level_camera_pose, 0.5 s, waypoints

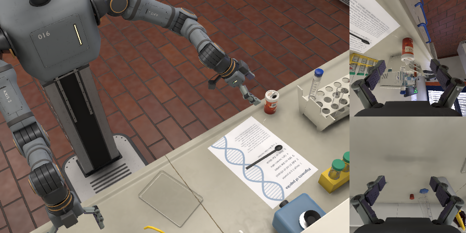R -331 1011 418, 14 96 -23, 85 0 53, 106. L 192 1021 924, 64 77 2, -4 0 100, 106. Camera 2029, -6 78 63, 100 8 0
R417753354514596477585500553106 L548755481564577502496500600106

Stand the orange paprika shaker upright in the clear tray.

R417753355514596477585500553106 L549758481
